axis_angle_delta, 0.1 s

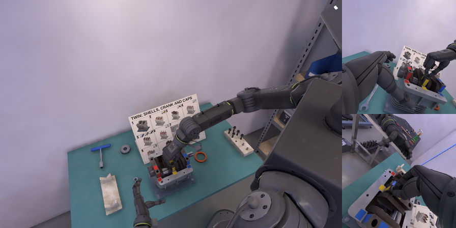R 433 65 227, 0 0 -100, 34 94 0, 3, tips 11 28 105, 14 49 106, 5 38 58, -8 34 52, -18 34 47. L 417 206 226, 13 -92 -36, -98 -7 -19, 81, tips 12 25 95, 18 -104 95, 3 -104 96, -10 -104 93, -24 -101 75. Base. Camera 138 363 976, 48 -50 -72, -75 -66 -4

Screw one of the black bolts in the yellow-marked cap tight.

right position: 0.0 0.0 0.0; gripper: 0.2; thumb: 0.2 -0.1 0.0; index: -0.1 0.1 0.0; middle: 0.0 0.0 -0.1; ring: 0.0 0.0 0.0; little: 0.0 0.0 0.0
left position: 0.0 0.0 0.0; thumb: 0.1 0.1 -0.1; index: 0.0 0.0 0.0; middle: 0.0 -0.1 0.0; little: 0.0 0.0 0.1
